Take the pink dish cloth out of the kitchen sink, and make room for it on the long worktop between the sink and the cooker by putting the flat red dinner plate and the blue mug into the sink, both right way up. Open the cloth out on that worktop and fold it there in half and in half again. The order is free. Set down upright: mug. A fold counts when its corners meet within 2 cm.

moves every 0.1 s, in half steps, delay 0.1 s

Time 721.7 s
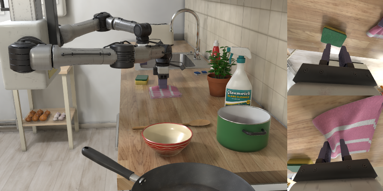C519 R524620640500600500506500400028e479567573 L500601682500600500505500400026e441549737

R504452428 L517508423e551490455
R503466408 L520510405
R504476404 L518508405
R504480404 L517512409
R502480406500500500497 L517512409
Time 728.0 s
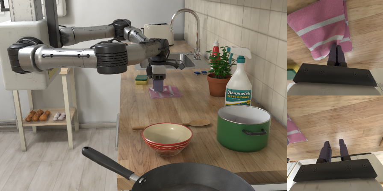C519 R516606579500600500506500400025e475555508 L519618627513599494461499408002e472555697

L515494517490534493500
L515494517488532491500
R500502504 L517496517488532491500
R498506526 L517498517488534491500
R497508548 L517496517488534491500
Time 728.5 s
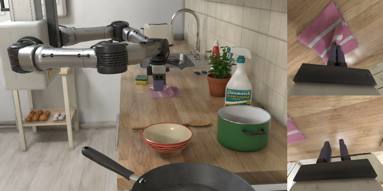C519 R516606579500600500505500400025e475555508 L524617632516596479434495425002e468558705

R494510560 L515496519488532493500
R494512562e517500549 L515496519488532493500
R494512560500498500500 L515498517488534491500
R497510558 L515498517488534491500
R496510560 L515496519488534491500e491512514
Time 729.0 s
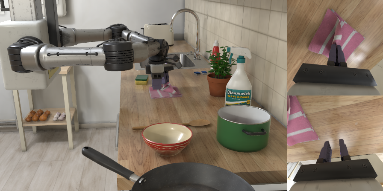C519 R515609596500600500506500400025e479556521 L528616637514592464413494451002e465563711

R494510560 L515496519490532491500
R494510560 L515494519490532491500
R497510558 L515496517488534491500
R497512558 L513498517488534493500
R495510552500498500500 L513496517490530493500
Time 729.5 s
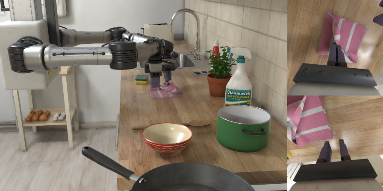C519 R514612612500600500506500400025e482559535 L532615642508587451402498481002e463568714

R496506532 L507498510494518496500
R499502512e501496514 L504500502498508498500
Re500492502
hold
hold
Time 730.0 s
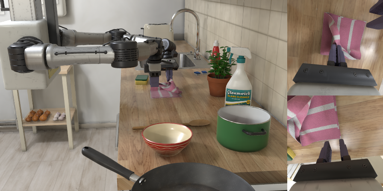C519 R513613618500600500507500400025e483559543 L534614644504585447400500493002e464570713

hold
R508540506500498500500
R515578511
R509574511500498500500
R504546504
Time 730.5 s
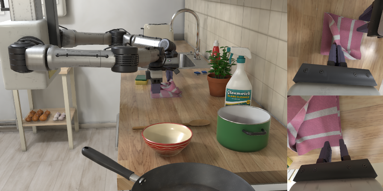C519 R515623620500600500508500400025e483564545 L534614644504585447400500493002e464570713

R502522498
hold
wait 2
R498504498 L498500500
R498498498500500500490
R498498500500500500490
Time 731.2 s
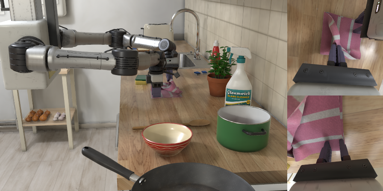C519 R515626620500600500509500400025e483567546 L534614644504585447400500493002e464570713

R498498500500500500490
hold
hold
R500500500500500500492
R500500500500500500492
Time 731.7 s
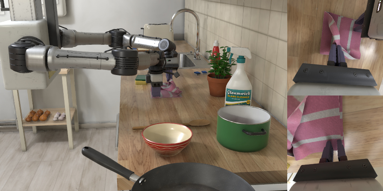C519 R515626620500600500509500400015e483567546 L533614644504585447400500493002e464570713

R500500500500500500492
hold
R500500500500500500495
hold
hold
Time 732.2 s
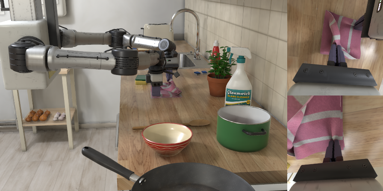C519 R515626620500600500509500400002e483567546 L533614644504585447400500493002e464570713

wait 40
R517480487496486496500 L508486502506498494500
R532458472491472489500 L514470503511496489500
R538446466489468487500e503454486 L518464503513496485500
R538446468489468487500e499454486 L518466505513496485500
R536448470489468487500e497458484 L516466505513496487500
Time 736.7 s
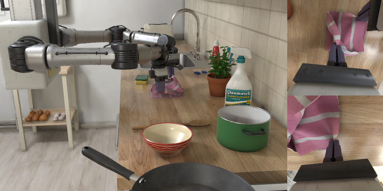C519 R521617614508600494528492404002e483561544 L536608645513588454401509491002e464566713

R536448468489470487500e497462484 L516466505513496487500
R538448468489470487500e497464486 L518464505513498485500
R538448468489468487500 L518464505513498485500
R536448470489468487500 L516464505513496487500
R536446470489468487500 L514464503511496487500e500466496
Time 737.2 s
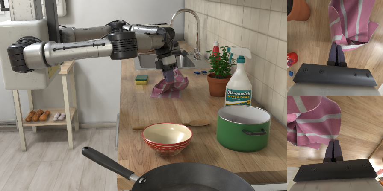C519 R532603605523597489553478418002e482551540 L541598646526590466403524489002e465558712

R536446472489468487500 L514466503511496487500
R534446474489468487500 L514464505513496485500
R531448476489470487500 L514458505513496485500
R529450476491470487500e491468479 L516452505513496487500
R527448480491468487500 L516450505513496487500
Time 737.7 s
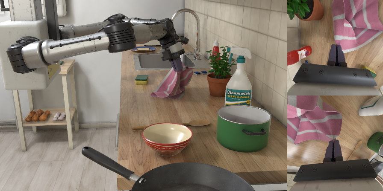C519 R541588598538592488571463441002e481543535 L545588647539589477408538489002e465550711

R525448479489468485500 L516448503513496485500
R525450479489468485500 L514448505513496487500
R525448481489468487500 L512448505513496487500
R525446481489470487500 L512448505513496485500
R525448481489470487500 L512448503513496485500
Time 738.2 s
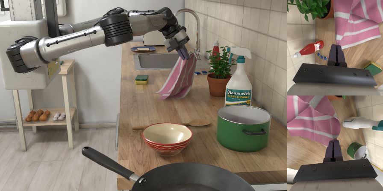C519 R548573592552585493580448469002e478536529 L549573649551585490414551491002e465542708

R525448481489468487500 L512448503513496487500e497464486
R525448481491468487500 L512448505513496487500
R523450483491470487500e489480481 L512448505511496487500
R521452485491472489500 L510454503511496487500
R515470491494482494500 L506470502
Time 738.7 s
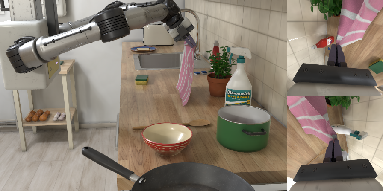C519 R555559587563578501578437498002e475531524 L552559650562578501422562495002e464533705

R506490496498494496500 L502488502502500496500
R500498500498498498500
L500500500
hold
hold
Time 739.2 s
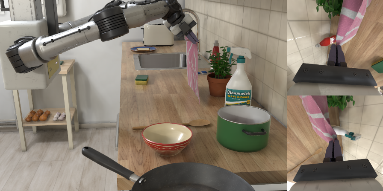C519 R556556587564576503576435505002e475529522 L553556650565576503424565496002e464531704

hold
hold
hold
hold
hold
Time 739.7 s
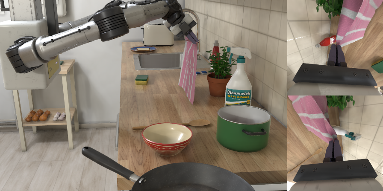C519 R556556587564576503576435504002e475530522 L553556650564576503424565496002e464531704

hold
hold
hold
R460526498499500512500 L460526498499500512500
R418550495499500524500 L420550495499500524500
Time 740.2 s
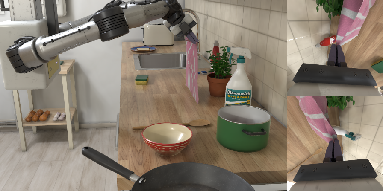C519 R555557587564577503577436504002e475530522 L552557650564577503423564496002e464531704

R400556492498500528500e488504459 L402556496500500526500e482504535
R402552494498500526500e486502463 L402552494500500526500e480502533
R404552494498500526500e488508465 L406552494498500526500e482508531
R404558494498500526500e492514467 L406556494498500526500e486514529
R410566495499500520500e494518470 L410562495499500524500e488518525
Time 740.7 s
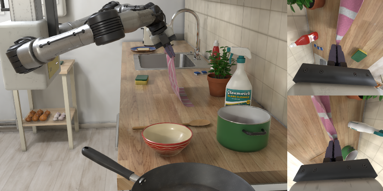C519 R529572585543590502590457505002e472531512 L526572648544590503410544495002e459533713

R418574495499500514500 L416570495499500522500e490524525
R422578493499500510500 L422578495499500522500e495530520
R426580496500500508500 L428580498499500520500e497532516
R432584496500500506500 L430582496499500518500e499534514
R434582496500500502500 L434582496499500516500e499536514
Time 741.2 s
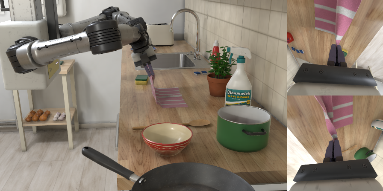C519 R507593584534594502594466505002e470538505 L504592647526597502404526495002e457540719

R438584496500500494500 L438586496499500510500e499536512
R442586497501500488500 L440588496
R444586497501500484500 L442586497500500502500
R446584497501500484500 L446584497
R458566498501500484500 L458566498
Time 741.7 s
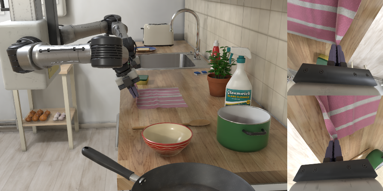C519 R491616583543590502590457505002e472550503 L487616646520598501402520495002e457551722

R472544498501500486524 L472546498500500498524
R486520499500500492500 L486522499
L494504500
R500498500 L498498500
hold
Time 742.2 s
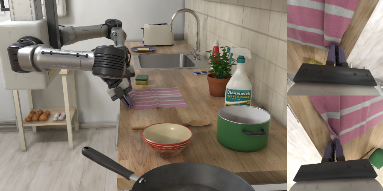C519 R485624583550587503586450504013e473558505 L482624646521598501402521495011e457558723

hold
R500500500
hold
hold
R492474500499500514500 L496466500500500506500
R490448499498500526500 L498434500499500514500
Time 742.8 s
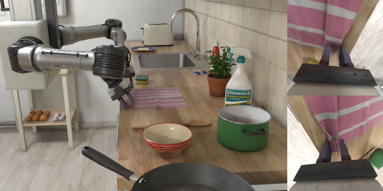C519 R485624583548587503587451505026e473558505 L481623646520598501402520495026e457557723

R512438501498500532500 L530424502499500518500
R536442502498500534500 L562432502499500518500e507460484
R552448503498500534500 L586452499499500516500e518472473
R560460506498500532500 L596476498499500512500e526492463
R572476510498500526500 L598496496499500510500e531504458
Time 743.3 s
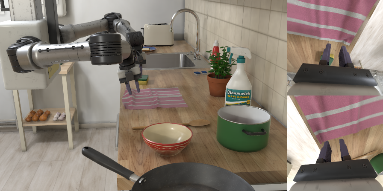C519 R492608583520598501598480505026e471547503 L495606646505600500400505494026e458548720

R583492513499500522500 L592508497500500508500
R587502513499500520500e521508545 L560508498
R579508513499500516500 L524504499
R550508509500500508500
R518506503500500502500
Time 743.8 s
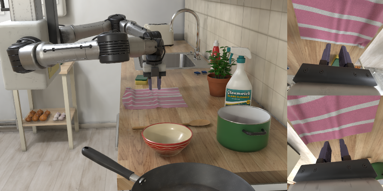C519 R514607587501600500600499505026e476548513 L512607645500600500400500494026e465550711

hold
hold
R502500500500500500500
hold
hold
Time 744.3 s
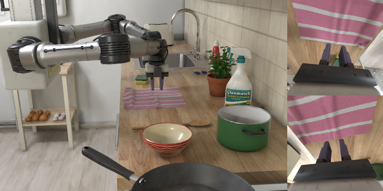C519 R515607587500600500600500505026e477549515 L511607645500600500400500494026e465550711

R494530502 L496532498
R488562501 L490562497
R484574501 L486574497
R488570503e504532504 L488570497
R494558504e504526506 L494558500
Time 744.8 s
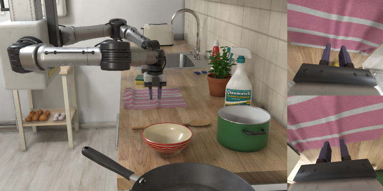C519 R512620587500600500600500505026e478555515 L509620645500600500400500494026e465556711

R498542500e502518504 L498542500
R500522500 L500524500
hold
R498506498500500500490 L498506500500500500490
R498506498500500500490 L498506500500500500490
R498506498500500500490 L498506500500500500490
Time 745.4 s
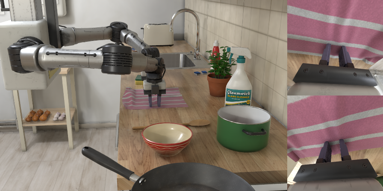C519 R512627587500600500600500505026e478559516 L509627645500600500400500494026e466560711

hold
R498506498500500500491 L498506500500500500490
R498506498500500500492 L498506500500500500492
R498506498500500500495 L498506500500500500492
L496506500500500500492
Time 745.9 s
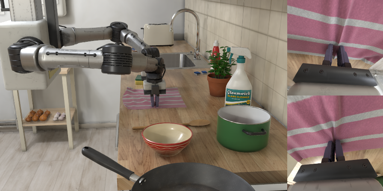C519 R512627587501600500600499505008e478559516 L509627645500600500400500494017e466560711

hold
L498506502500500500495
hold
hold
hold
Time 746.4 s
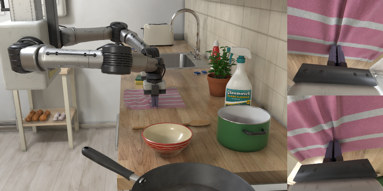C519 R512627587501600500600499505003e478559516 L509627645501600500400501494002e465560711

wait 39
R482476499 L484474499e496478506
R468444498 L468442498e489458515
R466426498 L464426498
R464426496 L464428500
R460426498 L462426498500500502500
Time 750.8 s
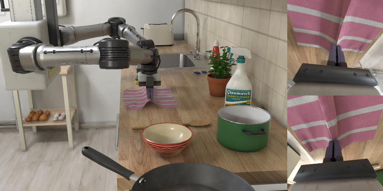C519 R506615587501600500600499505003e477553513 L503615644501600500400501494002e464554714

R458432498 L460432498
R456432497500500502500e487458485 L456432499
R454434497e487456489 L452434499
R454438497 L454438497
R458444498 L458444498
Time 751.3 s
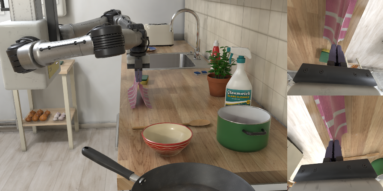C519 R494596586500600500600500506003e473542508 L491596644501600500400501494002e459544718

R474464498 L474464498
R490486499 L490486499
hold
hold
hold
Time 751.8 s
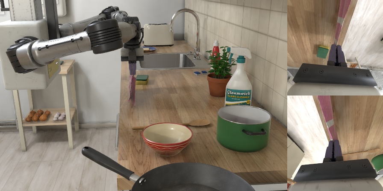C519 R489589586500600500600500505003e471537506 L486589643500600500400500494002e457540720

hold
hold
hold
hold
hold
